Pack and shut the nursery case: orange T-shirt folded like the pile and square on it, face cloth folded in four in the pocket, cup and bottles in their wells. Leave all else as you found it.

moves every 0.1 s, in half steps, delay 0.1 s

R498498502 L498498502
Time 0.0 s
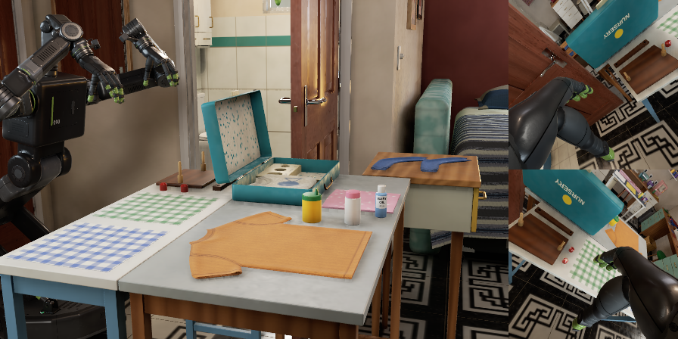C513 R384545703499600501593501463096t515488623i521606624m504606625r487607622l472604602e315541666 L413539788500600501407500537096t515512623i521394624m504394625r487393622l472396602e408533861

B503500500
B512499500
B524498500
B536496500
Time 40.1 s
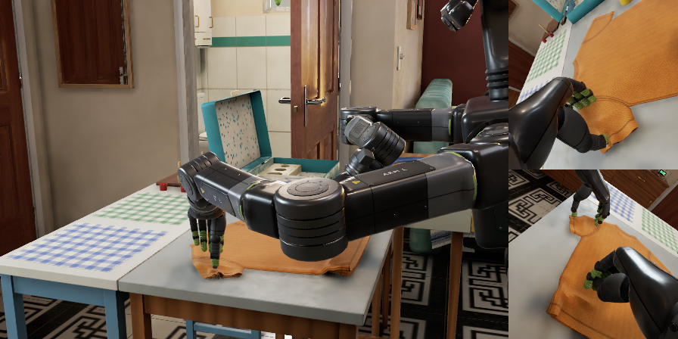C513 R537602528495598482405501531000t515564613i522546622m504551623r488551622l472553610e569555608 L480610526499600503501503400060t515491624i521416625m504416625r488415621l472413609e521562436

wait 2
L504500500
L504504500
L504508498e500498500
L502508500
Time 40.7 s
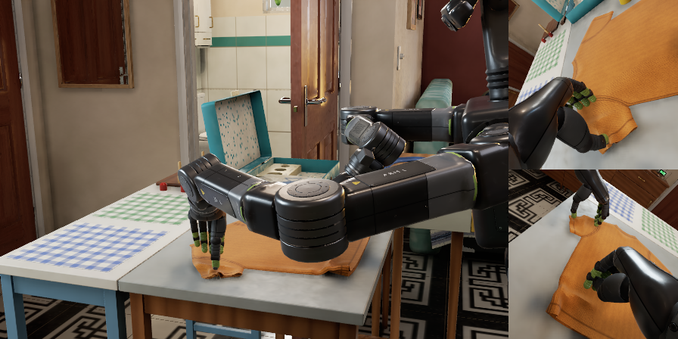C513 R537602528495598482405501531000t515564613i522546622m504551623r488551622l472553610e569555608 L481611526499600503501503400060t515491624i521416625m504416625r488415621l472413609e521562436

L502508502
L502512502
L502512502
L500510502
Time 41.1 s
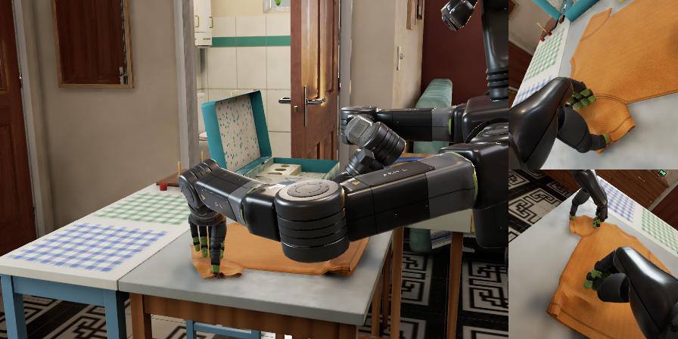C513 R537602528495598482405501531000t515564613i522546622m504551623r488551622l472553610e569555608 L480614526499600503501503400060t515491624i521416625m504416625r488415621l472413609e521563436

L502508502
L502510500
L502498502
L502496500
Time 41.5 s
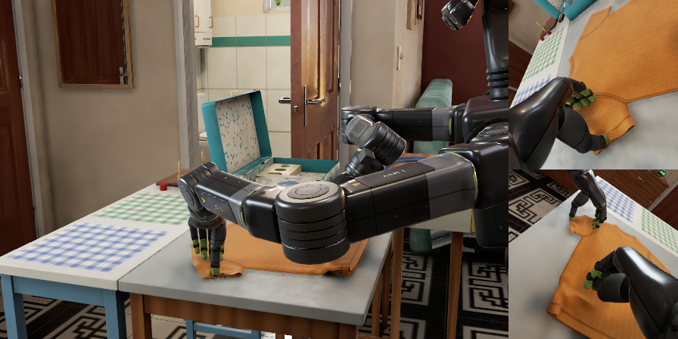C513 R537601528495598482405501531000t515564613i522546622m504551623r488551622l472553610e569555608 L480614526499600502501502400060t515491624i521416625m504416625r488415621l472413609e521564437

hold
hold
Lt501499501
hold
hold
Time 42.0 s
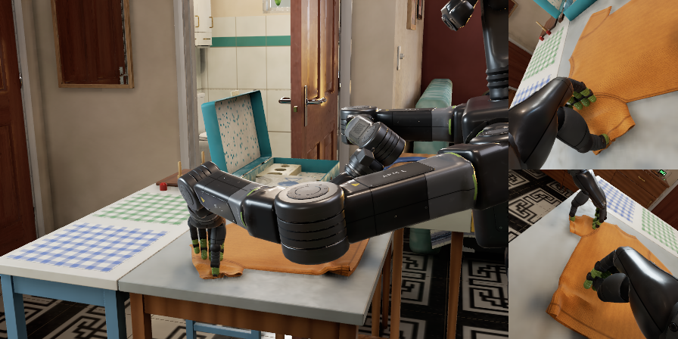C513 R537602528495598482405501531000t515564613i522546622m504551623r488551622l472553610e569555608 L480614526499600503501503400060t515491625i521416625m504416625r488415621l472413609e521564436

L502502502
L502504502
hold
L504506500500500498500i500502500m500501500r500504500l500504500
Lt500494499i500504500m500502500r500506500l500506500
Lt501490499i500506500m500503500
L502506502i500506500m500504500r500504500l500504500
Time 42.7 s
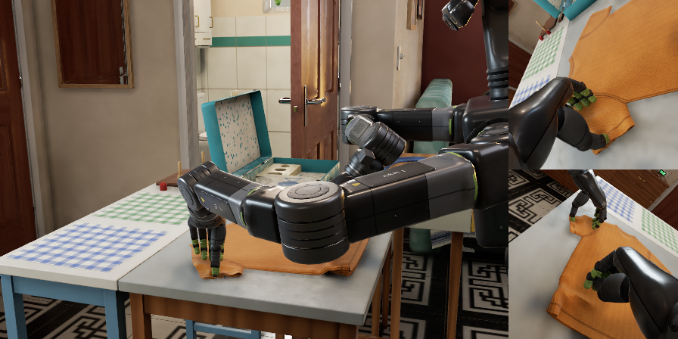C513 R537602528495598482405501531000t515564613i522546622m504551623r488551622l472553610e569555608 L480614526500600502501502400057t514490625i521418625m504417625r488419622l472418609e521564437

Lm500504500r500504500l500504500
L502506504t501496500i500503500m500504500r500505500l500505500
L503506506i500502500m500504500r500505500l500504500
Lt500499500i500501500m500502500r500501500l500501500
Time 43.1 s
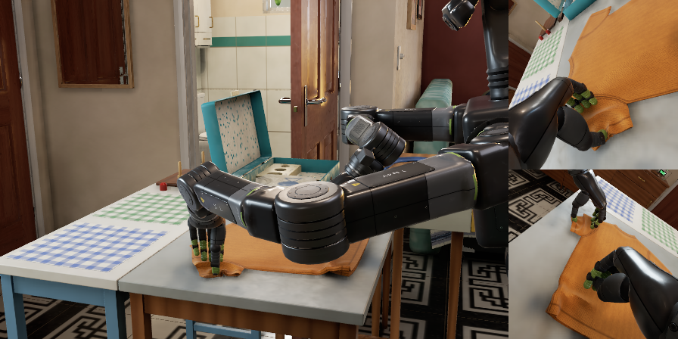C513 R537602528495598482405501531000t515564613i522546622m504551623r488551622l472553610e569555608 L480614526500600502502502400047t515484624i521423625m504420625r488424622l472422609e521564437

L503506506t500499500i500499500r500497500l500497500
L503506506t500500501i500497500m500499500r500495500l500495500
L503504506t500499500i501500500m500501500r500498500l500498500
L503506506t501494500i500503500r500505500l500505500
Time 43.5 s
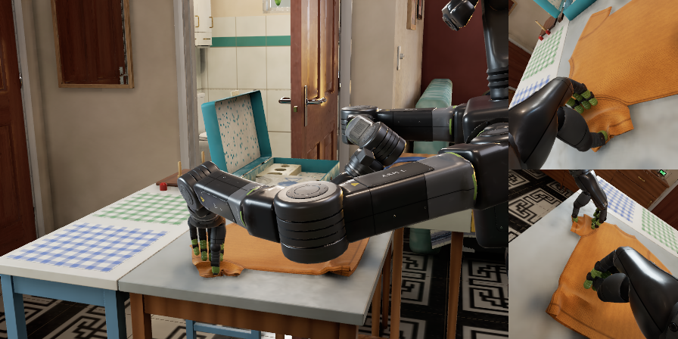C513 R537602528495598482405501531000t515564613i522546622m504551623r488551622l472553610e569555608 L480614527500600502501502400049t515487624i521423625m504422625r488422622l472420609e521564438

L503506506t501488499i500506500m500503500
L503506506t501486498i499507499m500503499r500505500
L503506506t501487498i500506499m500503499r500503500l500503500
L503504506t501490498i500505499m500504499r500504500l500504500
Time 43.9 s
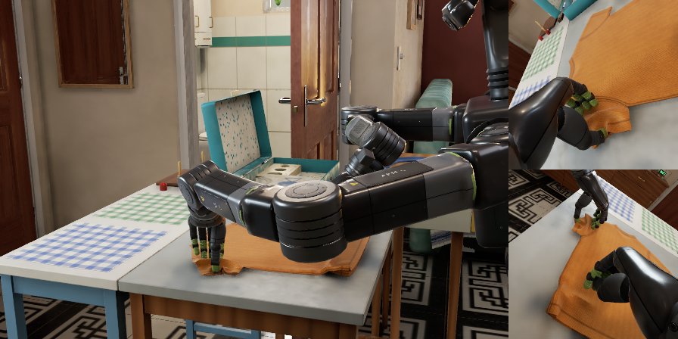C513 R537602528495598482405501531000t515564613i522546622m504551623r488551622l472553610e569555608 L480614528500600502502502400035t515477623i521429625m504425625r488428622l472426609e521564439

L503504506i500504500
L503504506t500496500i500504500m500503500r500503500l500503500
L505504506t500497500m500503500r500503500l500503500
L503504506t500497500i500503499m500503500r500503500
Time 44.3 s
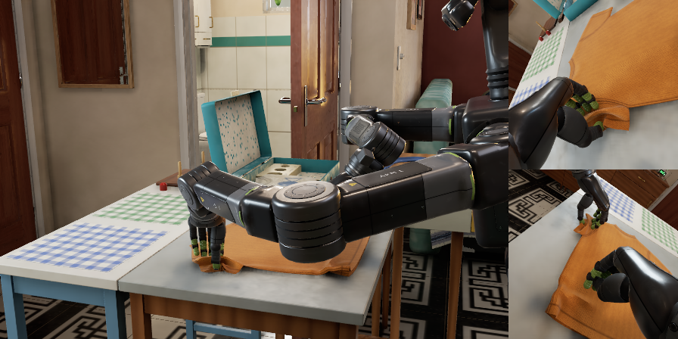C513 R537602528495598482405501531000t515564613i522546622m504551623r488551622l472553610e569555608 L480615529500600503501503400023t516470622i521433624m504429624r488432622l472430609e521564440

L503506506t500496500i500503500m500503501r500503500l501503500
L503506506i500503500r500503500
L503506506t500497500i500503500m500502500l500503500
L503506506t501497500i500503500m500502500r500503500l500503500
